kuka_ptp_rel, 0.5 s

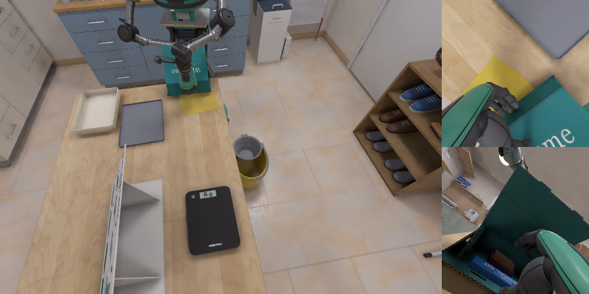R joints 29 23 -84 108 -66 -68 93, 412 85 926, 80 21 -57, 55 14 82, 76, tips 15 6 126, 21 98 125, 4 97 125, -12 98 122, -28 96 106. L joints 69 13 -49 52 57 -109 39, 522 106 966, -75 -13 -65, -64 -11 76, 54, tips 14 -8 124, 21 -77 125, 4 -77 125, -13 -78 121, -28 -80 109. Torso joints 318. Base. Camera 1340 374 1657, -55 -7 -83, -10 99 -2

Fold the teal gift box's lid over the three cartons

R: PTP_REL {A1 -0.32, A2 -0.63, A3 -3.12, A4 -5.13, A5 -13.15, A6 -3.48, A7 9.04}
R: GRIP(84.2)
R: SET_thumb({thumb_x 0.2, thumb_y -9.6, thumb_z -1.8})
L: PTP_REL {A1 2.31, A2 -0.35, A3 -5.24, A4 -4.63, A5 4.74, A6 2.44, A7 -0.99}
L: GRIP(32.9)
L: SET_thumb({thumb_x -0.2, thumb_y -6.0, thumb_z -0.1})
